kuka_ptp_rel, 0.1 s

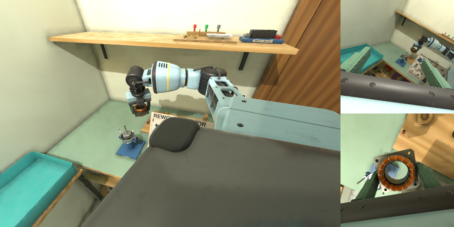R joints 97 70 -84 98 -104 86 66, 489 -468 226, 18 -14 -97, -62 -79 0, 77. L joints 3 43 65 137 -56 75 -7, 274 349 470, 62 -78 -7, -75 -62 21, 110. Torso joints 495. Base. Head -61 39. Camera 86 -75 630, 38 -68 -63, -87 -49 0

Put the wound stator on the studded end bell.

R: PTP_REL {A1 0.34, A2 -2.35, A3 0.38, A4 0.86, A5 -0.18, A6 1.52, A7 1.58}
R: GRIP(66.9)
